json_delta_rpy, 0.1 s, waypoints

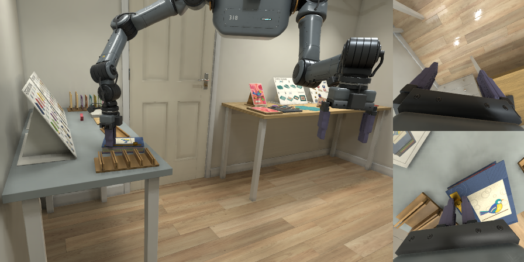R 280 -532 44, 0 0 -100, -100 -4 0, 18. L 565 234 228, 0 0 -100, 0 100 0, 94. Base. Camera 1256 -83 397, -96 -9 -27, -11 99 6

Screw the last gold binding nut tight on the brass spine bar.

{"right": {"position": {"x": 0.0, "y": 0.0, "z": 0.2}, "rotation": {"roll": 0.1, "pitch": 0.2, "yaw": -1.9}, "grip": 0.00}, "left": {"position": {"x": -0.5, "y": 1.0, "z": -0.6}}, "base": {"forward": 0.0, "left": -0.1, "turn_left": 0.0}}
